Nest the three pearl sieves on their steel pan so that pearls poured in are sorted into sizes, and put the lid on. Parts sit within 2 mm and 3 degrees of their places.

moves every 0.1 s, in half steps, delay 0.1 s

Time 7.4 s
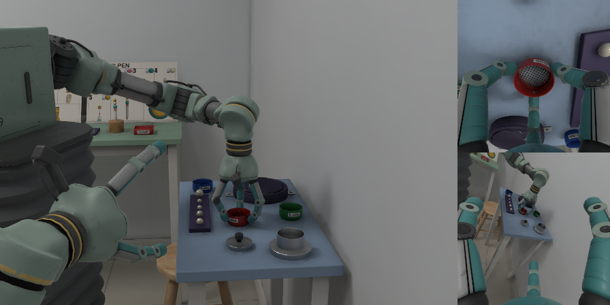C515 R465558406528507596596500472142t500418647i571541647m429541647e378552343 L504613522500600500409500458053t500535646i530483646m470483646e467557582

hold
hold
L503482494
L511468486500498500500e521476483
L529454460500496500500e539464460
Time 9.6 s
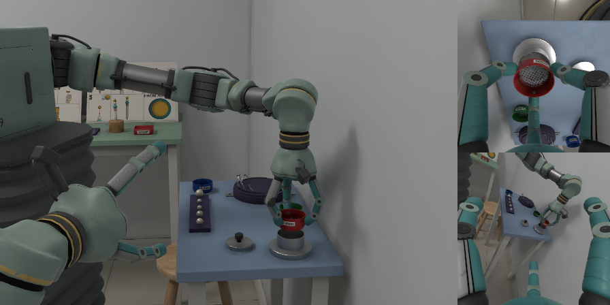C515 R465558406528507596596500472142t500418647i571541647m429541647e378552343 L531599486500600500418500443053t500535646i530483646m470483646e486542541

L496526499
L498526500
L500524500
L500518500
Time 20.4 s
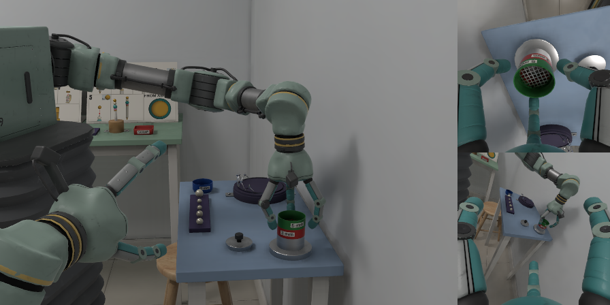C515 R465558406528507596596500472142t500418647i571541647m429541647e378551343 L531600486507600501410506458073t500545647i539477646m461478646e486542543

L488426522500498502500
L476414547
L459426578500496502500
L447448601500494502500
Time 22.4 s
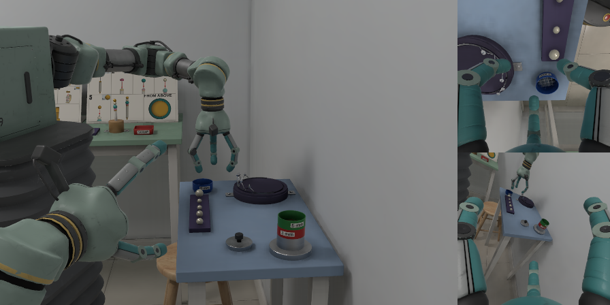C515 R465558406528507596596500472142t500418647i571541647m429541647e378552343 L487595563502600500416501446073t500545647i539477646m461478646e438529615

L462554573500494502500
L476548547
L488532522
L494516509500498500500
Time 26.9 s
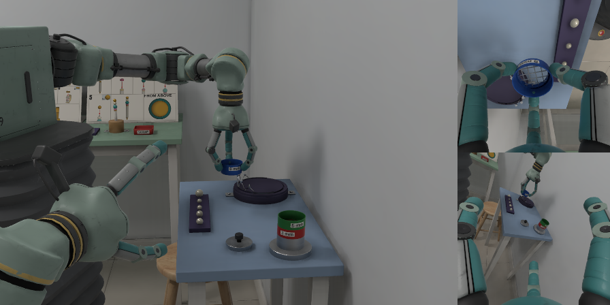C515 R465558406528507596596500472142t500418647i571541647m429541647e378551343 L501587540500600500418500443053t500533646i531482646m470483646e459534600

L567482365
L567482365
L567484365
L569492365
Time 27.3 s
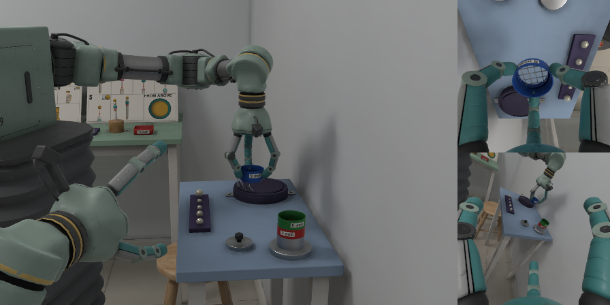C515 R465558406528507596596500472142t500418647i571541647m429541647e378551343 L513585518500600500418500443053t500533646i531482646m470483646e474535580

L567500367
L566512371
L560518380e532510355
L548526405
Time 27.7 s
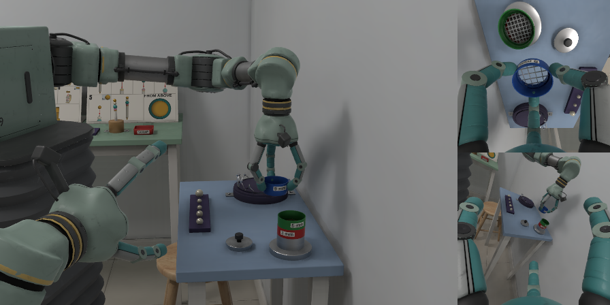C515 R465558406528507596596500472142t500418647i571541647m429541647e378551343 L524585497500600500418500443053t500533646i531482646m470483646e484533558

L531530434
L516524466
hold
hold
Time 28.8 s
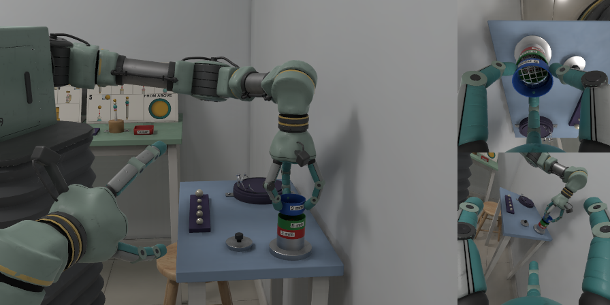C515 R465558405528507596596500472142t500418647i571541647m429541647e378551343 L530590486500600500418500443053t500533646i531482646m470483646e487536542

hold
hold
hold
L500504500
L502510498m512505496
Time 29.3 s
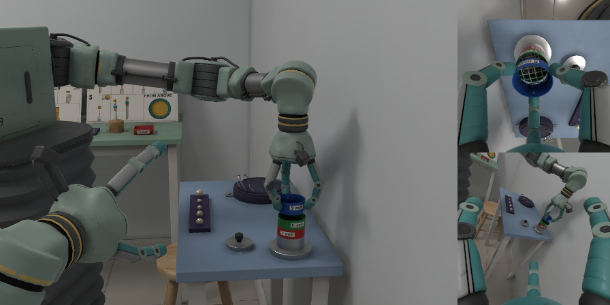C515 R465558406528507596596500472142t500418647i571541647m429541647e378551343 L530590486500600500418500443053t500533646i531482646m470483646e487536542

L502516498
L500518500
L500516502
L497512504
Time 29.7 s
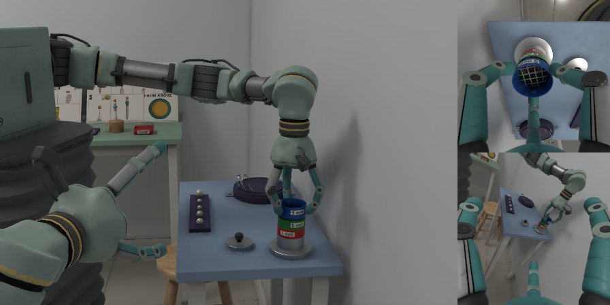C515 R465558406528507596596500472142t500418647i571541647m429541647e378551343 L531593485500600500418500443052t500533646i531482646m471483646e487537541

hold
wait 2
L500498502
hold
hold
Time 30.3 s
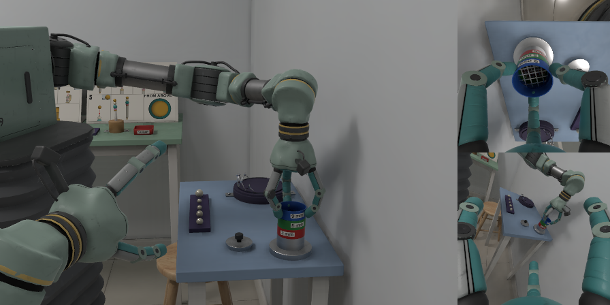C515 R465558406528507596596500472142t500418647i571541647m429541647e378551343 L531595485500600500418500443052t500533646i531482646m471483646e487539541

hold
L498494502t500493499i489505497m509504498
Lt500497499i495502499m504502499
Lt500501500i501500500m499500500
Lt500502500i502499500m499499500
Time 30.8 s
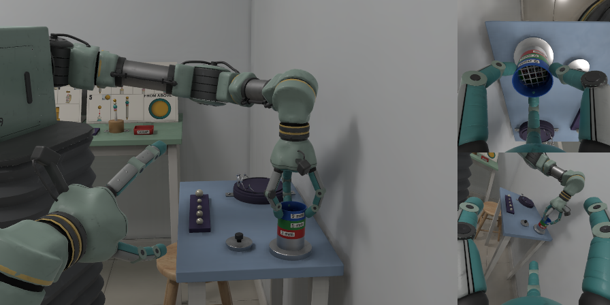C515 R465558406528507596596500472142t500418647i571541647m429541647e378551343 L531594485500600500418500443053t500534647i531482646m470483646e487538541

Lt500503500i503499500m498498500
Lt500504500i503498500m497498500
Lt500509500i506496500m493496500
Li505497500
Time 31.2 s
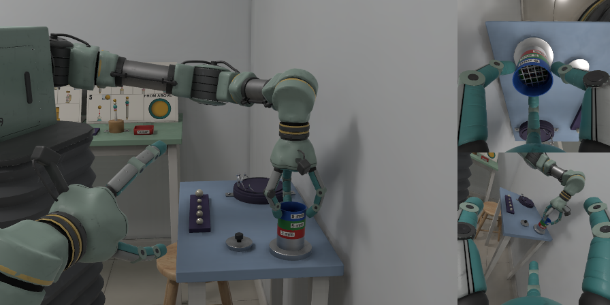C515 R465558406528507596596500472142t500418647i571541647m429541647e378551343 L531594485500600500418500443060t500537647i534481646m468481647e487538541

hold
hold
L497482504
L495460505
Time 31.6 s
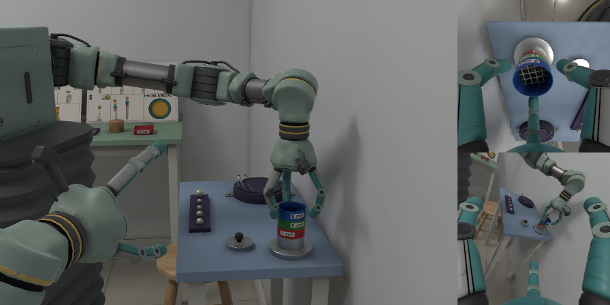C515 R465558406528507596596500472142t500418647i571541647m429541647e378551343 L531594485500600500418500443072t500544647i538478646m462478646e487538541

L474438510500502500500
L442426517500506500500t500499500i499500500m501500500
L407434525500510500500t500491500i492505500m508505500e494482562
L379456531500512500500t500488500i490506500m510506500
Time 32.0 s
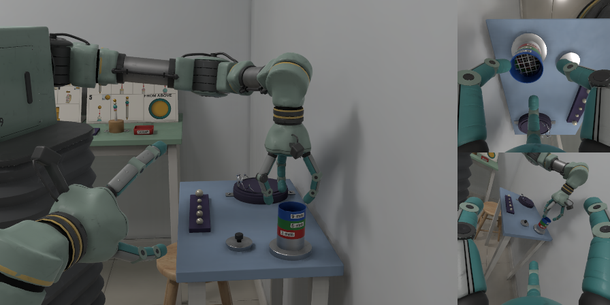C515 R465558405528507596596500472142t500418647i571541647m429541647e378551343 L526585486501600500417500444071t500544647i538478646m462478646e487534544

L379502531500512502500t500488500i490506500m510506500
L394550527502512502500t500495500i496502500m503502500
L426592520502512502500t500496499i495503499m505503499
L458614511500512502500t500496500i497502500m503502500
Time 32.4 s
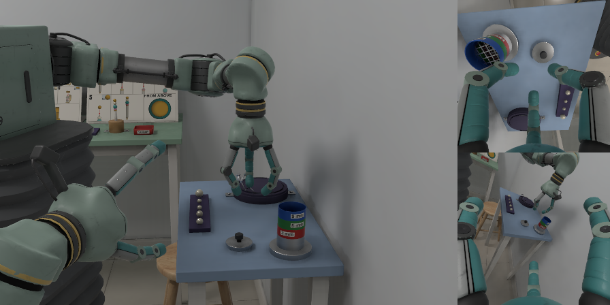C515 R465558406528507596596500472142t500418647i571541647m429541647e378551343 L508586490501600500413501450048t500531647i528484647m472484647e485536555

L479610505500512502500i496502500m504502500
L489592502500512502500t500499500i498501500m502501500e486562498
L496560501500510500500t500495499i493504498m507504498
L496532501t500498500i498501500m502501500
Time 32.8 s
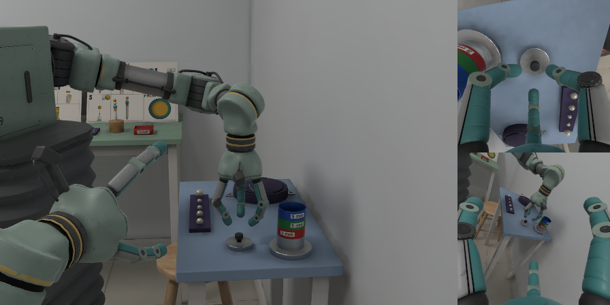C515 R465559406528507596596501472142t500418647i571541647m429541647e378551343 L504603491500600500410500456040t500528646i524486646m476486646e482546558

L498510502t500495498i495503498m505503498
Lt500502501i502499501m498499501
hold
hold
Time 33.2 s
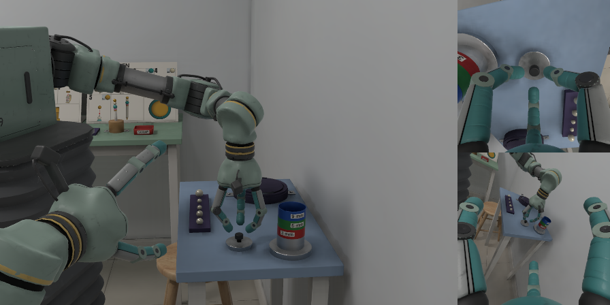C515 R465558406528507596596500472142t500418647i571541647m429541647e378551343 L504606491500600500409500458034t500525646i521488646m479488646e481549558

L498510500
L498522500
L496530499
L496528499
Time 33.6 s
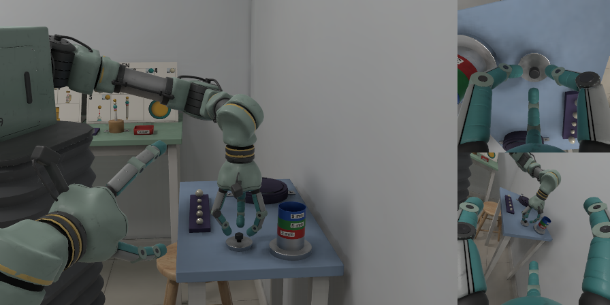C515 R465558406528507596596500472142t500418647i571541647m429541647e378551343 L504608491500600500409500458037t500527647i523487646m477487646e481550557

L496518499
hold
L498502502
Lt500495500i497502500m503502500
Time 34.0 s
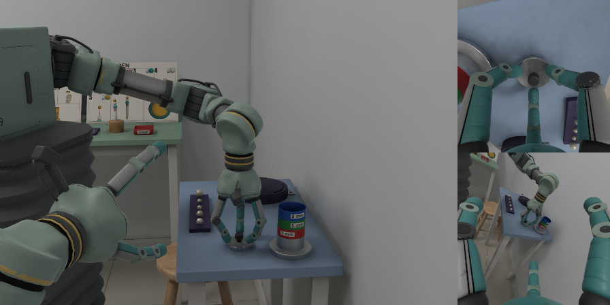C515 R465558406528507596596500472142t500418647i571541647m429541647e378551343 L504611491500600500409500458037t500527647i523487646m477487646e480552557

Lt500487500i490506500m510506500
Lt500487500
Lt500494500i490506500m510506500
Lt500495500i495502500m505503500
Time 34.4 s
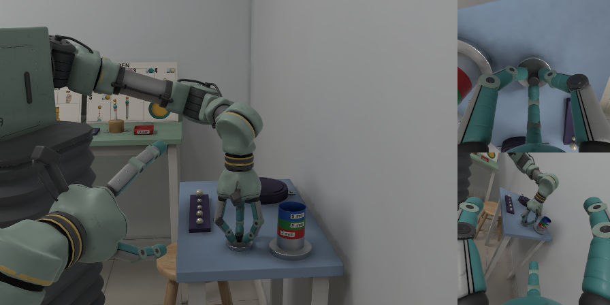C515 R465558406528507596596500472142t500418647i571541647m429541647e378551343 L504612491500600500409500458017t500515647i515492647m485492647e480553557

Lt500497499i499500499m501501499
Lt500494497i495502497m505503496
Lt500491495i491505494m510506494
Lt500491495i489507494m512507493
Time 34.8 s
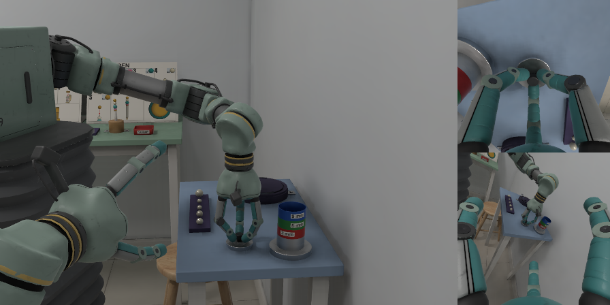C515 R465558406528507596596500472142t500418647i571541647m429541647e378551343 L504612491500600500409500458014t500513647i513492646m486492647e480553557

Lt500492496
Li490506495
hold
Lt500495498i494504497m508505497
hold
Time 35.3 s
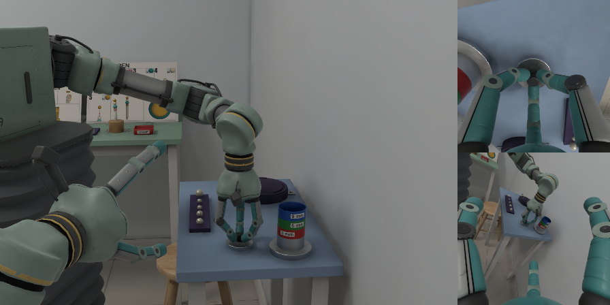C515 R465558406528507596596500472142t500418647i571541647m429541647e378551343 L504612491500600500409500458013t500513646i513493646m487492646e480553557

Lm508505496
L498486502
L497468504
L497440504
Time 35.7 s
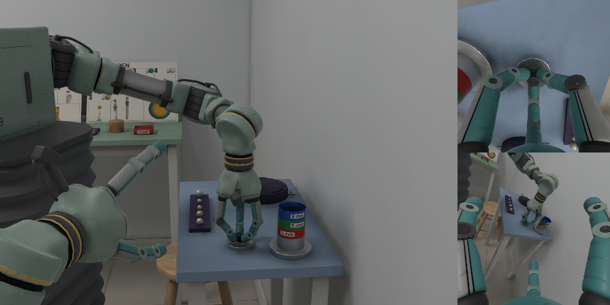C515 R465558406528507596596500472142t500418647i571541647m429541647e378551343 L504611491500600500409500458013t500513647i513493646m487492647e480553557

L500410502500498500500
L510388500500496500500t500494497i492504496
L527376496500494500500t500493497i491504496m509505495e521426483
L554382493500494500500t500492496i490505495m510506494
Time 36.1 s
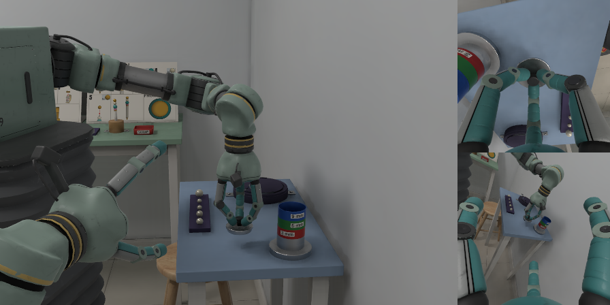C515 R465558406528507596596500472142t500418647i571541647m429541647e378551343 L504600491500600500410500457013t500513647i513493646m487492647e482545558

L580396485500494500500t500491496m511507494
L603422479500494500500
L614450472500494500500t500492496
L604480475500494500500
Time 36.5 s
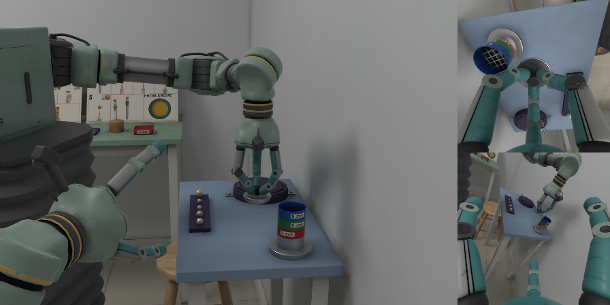C515 R465558406528507596596500472142t500418647i571541647m429541647e378552343 L515583489500600500411500454013t500513646i513493646m487493646e486533552

L574506484500494500500
L542518493500494498500
L516516501
hold
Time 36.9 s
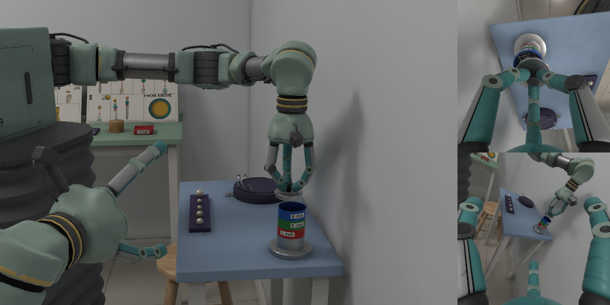C515 R465559405528507596596501472142t500418647i571541647m429541647e378552343 L529582485499600500413499451013t500513646i513493646m487493646e488529542

hold
hold
hold
L501510504
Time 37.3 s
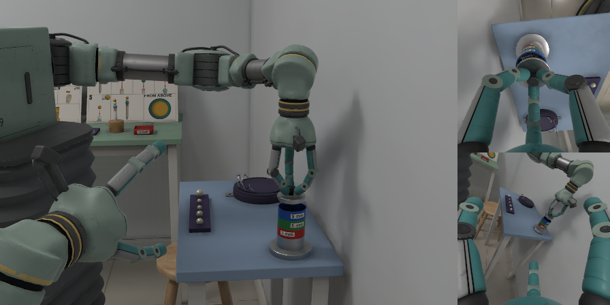C515 R465558406528507596596500472142t500418647i571541647m429541647e378552343 L530583485500600500413500450013t500513646i513493646m487493646e488530542

L503520505
L503528507e497528493
L501526506
L501522504
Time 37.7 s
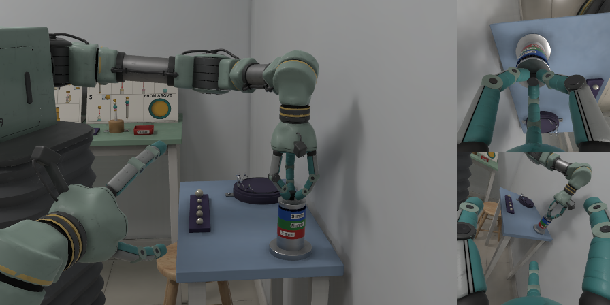C515 R465558406528507596596500472142t500418647i571541647m429541647e378552343 L531586486500600501413500450013t500513646i513493646m487493646e488532541

L500516502
hold
L498504502
hold
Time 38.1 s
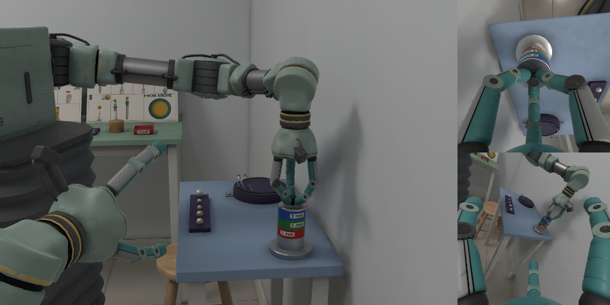C515 R465558406528507596596500472142t500418647i571541647m429541647e378551343 L531589486500600500413500450010t500512646i512493646m488493646e487534541

hold
L498500502t500496499i495503498m506503498
L500498502t500499500i499500500m501500500
Lt500501500i501500500m500500499
Lt500502499i502499499m499499499
Lt500503499i503498499m498499499
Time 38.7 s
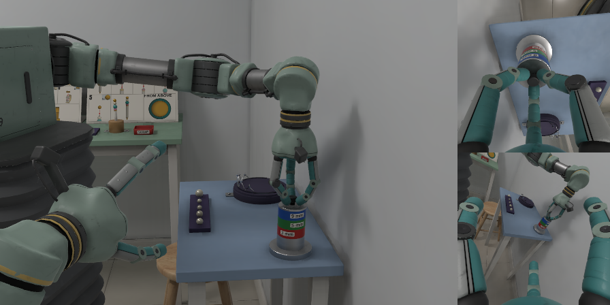C515 R465558406528507596596500472142t500418647i571541647m429541647e378551343 L531589486500600500413500450015t500515647i514492646m485492646e487534541

Lt500508500i507496500m494496500
Lt500512500i508495501m490494500
Lt500509500m493495500
Lt500505500
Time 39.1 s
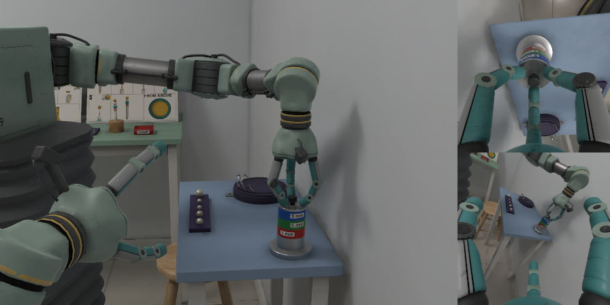C515 R465558406528507596596500472142t500418647i571541647m429541647e378551343 L531589486500600501413500450033t500525646i521488646m478488646e487534541

Li502499500
L497488504
L499476504
L496456510496500489500
L495438519490500476500
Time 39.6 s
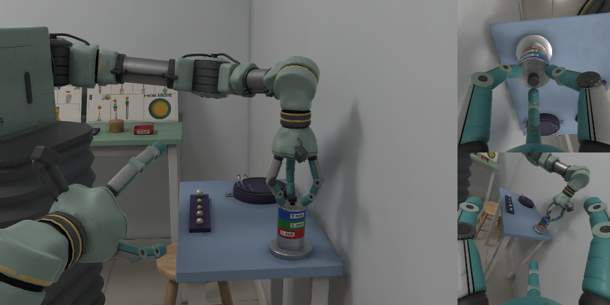C515 R465558406528507596596500472142t500418647i571541647m429541647e378551343 L531588486500600500413500450038t500527646i523487646m476486646e487534541

L493432539484500463500
L492434560481500456500
L495448578481500454500
L497460589481500454500e459526627
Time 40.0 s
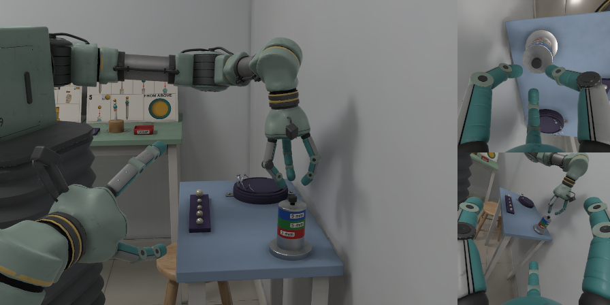C515 R465558405528507596596500472142t500418647i571541647m429541647e378551343 L531578490517598494414512450038t500527646i523487646m476486646e486532554

L500470597481500454500e446536631
L501474602481500454500
L500476597484500453500
L499478589484500453500
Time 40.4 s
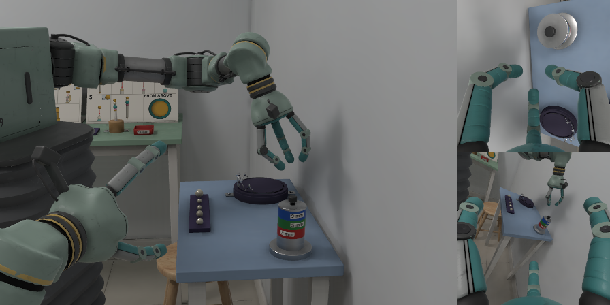C515 R465558406528507596596500472142t500418647i571541647m429541647e378552343 L532573504541590485420528448038t500527646i523487646m476486646e477536575

L498484571484500453500
L497488552481500454500
L497492532485500465500
L495494515491500478500
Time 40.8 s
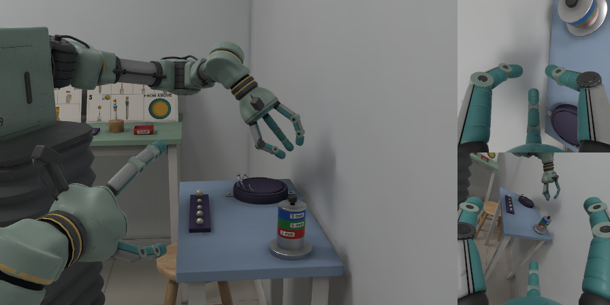C515 R465558406528507596596500472142t500418647i571541647m429541647e378552343 L532569517563574477429543444038t500527646i523487646m476486646e465541592

hold
hold
hold
hold
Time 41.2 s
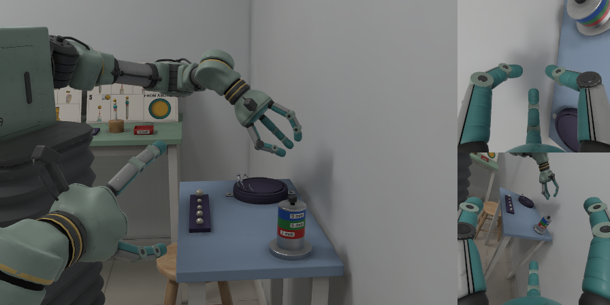C515 R465558406528507596596500472142t500418647i571541647m429541647e378552343 L532569518570567475434548443038t500527646i523487646m476486646e461542596

hold
hold
hold
hold
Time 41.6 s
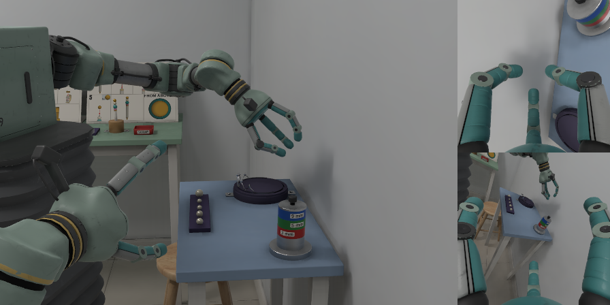C515 R465558406528507596596500472142t500418647i571541647m429541647e378552343 L532569518570567475434548443038t500527646i523487646m476486646e461542596

hold
hold
L498498500
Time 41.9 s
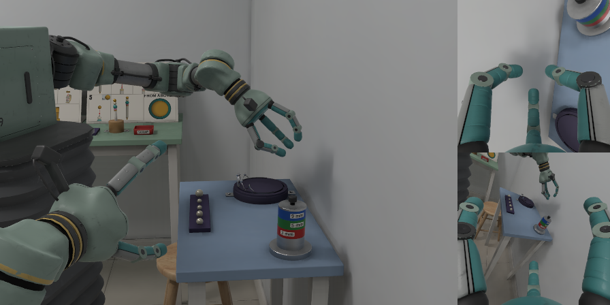C515 R465558406528507596596500472142t500418647i571541647m429541647e378552343 L532569518570567475433548443038t500527646i523487646m476486646e461542596

done
